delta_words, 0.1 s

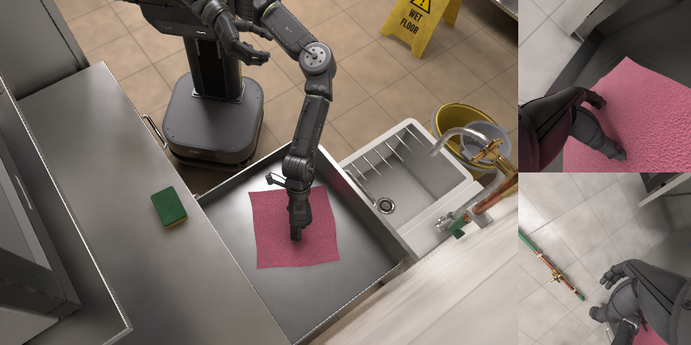R 14 641 600, 95 25 -17, -18 0 -98, 40, tips 13 13 104, 20 66 105, 5 66 105, -9 34 55, -18 33 50. L 100 1129 373, 0 100 0, -9 0 100, 77, tips 12 5 105, 20 -83 105, 5 -85 105, -8 -34 56, -18 -33 50. Camera 1141, 0 90 43, 100 0 0

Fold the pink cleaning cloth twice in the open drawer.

R right 0t500500500m500500501r500500500l500500500 L left 11 down 2 away 10 tipaway 1 cw 13 close 2t501500499m500501501r500500500l500500499
